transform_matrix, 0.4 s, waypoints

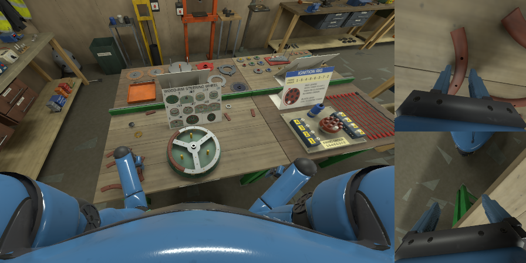R 269 -438 100, 0 0 -100, 56 83 0, 94. L 382 369 12, -1 0 -100, -17 98 0, 40. Base. Camera 101 -1 848, 55 -1 -83, -2 -100 0
right matrix: -0.830 0.558 0.000 0.269 0.558 0.830 -0.001 -0.438 -0.001 -0.001 -1.000 0.100; gripper: 0.094
left matrix: -0.985 -0.174 -0.005 0.382 -0.174 0.985 -0.005 0.369 0.006 -0.004 -1.000 0.012; gripper: 0.040
base: 0.000 0.000 0.000

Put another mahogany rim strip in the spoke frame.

left matrix: -0.985 -0.174 -0.003 0.382 -0.174 0.985 -0.004 0.369 0.003 -0.003 -1.000 0.008; gripper: 0.000
